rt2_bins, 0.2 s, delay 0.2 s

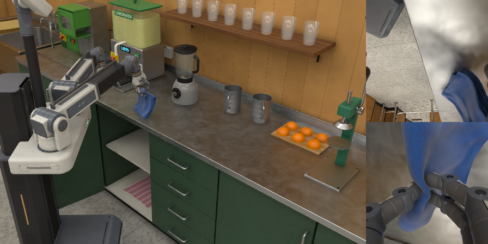R 451 406 1035, 25 24 -94, -68 -65 -34, 1, tips 0 -13 146, 12 5 145, -12 4 146. L 215 532 1002, 28 -35 -90, 83 55 5, 126, tips 0 75 145, 12 -74 146, -12 -74 147. Camera 628 -1809 2073, 2 87 -49, 100 -2 1

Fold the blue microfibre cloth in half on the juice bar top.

0 121 94 132 122 137 118 255 128 128 128 128 128 128 128 128 128 128 128 128 128 128 128 0 128 128 128 128 128 128 128 128 128
